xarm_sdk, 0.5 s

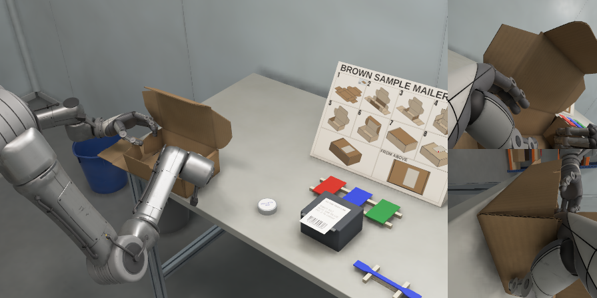R 639 -141 832, 75 10 -65, -12 99 2, 23, tips 15 32 134, 25 72 136, 6 69 135, -12 65 131. L 604 75 894, 6 -96 -26, -97 1 -26, 43, tips 14 -21 134, 25 -80 135, 7 -81 135, -11 -81 132. Base. Camera -249 -1177 1846, 56 60 -57, 69 -72 -8
right.set_servo_cartesian([638.7, -140.6, 831.9, 178.5, 49.4, -174.3])
right.set_gripper_position(186)
right.move_thumb(15.4, 31.7, 134.4)
right.move_index(25.0, 72.5, 135.7)
right.move_middle(6.4, 68.7, 135.4)
right.move_ring(-11.7, 65.2, 131.0)
left.set_servo_cartesian([604.3, 75.3, 894.3, -134.9, -68.4, -133.6])
left.set_gripper_position(355)
left.move_thumb(13.7, -21.1, 134.0)
left.move_index(24.8, -80.4, 135.3)
left.move_middle(6.6, -80.7, 135.2)
left.move_ring(-10.9, -81.2, 131.5)
base.move(0.0, 0.0, 0.0)

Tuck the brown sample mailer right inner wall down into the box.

right.set_servo_cartesian([638.9, -141.0, 830.8, 178.4, 49.9, -174.3])
right.set_gripper_position(159)
right.move_thumb(16.5, 34.0, 134.2)
right.move_index(24.7, 70.8, 135.2)
right.move_middle(6.4, 68.2, 135.3)
right.move_ring(-11.8, 65.9, 131.1)
left.set_servo_cartesian([596.5, 74.7, 897.6, -135.6, -68.8, -131.0])
left.set_gripper_position(352)
left.move_thumb(13.6, -21.4, 134.0)
left.move_index(24.7, -80.8, 135.5)
left.move_middle(6.6, -81.0, 135.2)
left.move_ring(-12.0, -80.2, 131.0)
